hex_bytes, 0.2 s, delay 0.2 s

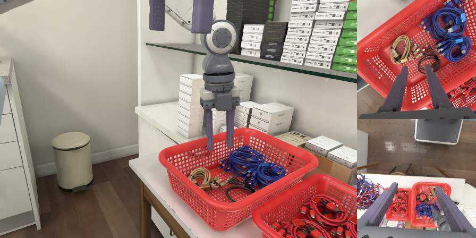R -3 -10 274, 0 100 0, -54 0 84, 80. L 114 251 505, 13 99 1, 98 -13 12, 36. Camera 392, 2 36 93, 100 -5 0

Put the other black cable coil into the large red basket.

8008008008008008000009F67E77B68498387028D5
